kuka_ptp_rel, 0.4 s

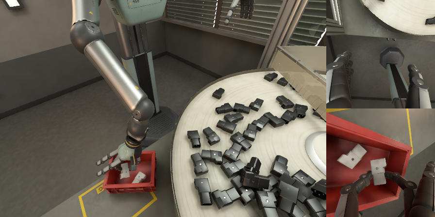R joints 71 26 -122 46 -65 -10 -135, 567 -460 66, -6 -47 -88, -27 -84 46, 23, tips 0 -26 147, 23 101 130, 0 15 143, -23 103 129. L joints 137 49 -127 116 -78 26 -120, 471 287 468, 0 0 -100, 0 -100 0, 126, tips 0 76 145, 23 -74 147, 0 -74 147, -23 -74 147. Torso joints 829. Camera 918 -450 657, -62 38 -68, 58 81 -8

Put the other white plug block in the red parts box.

R: PTP_REL {A1 -3.92, A2 -3.50, A3 0.10, A4 -8.11, A5 2.37, A6 1.80, A7 -2.80}
R: GRIP(8.0)
L: PTP_REL {A1 -0.24, A2 0.01, A3 -0.06, A4 0.08, A5 0.20, A6 -0.25, A7 0.12}
SET_torso({t1 2.1})
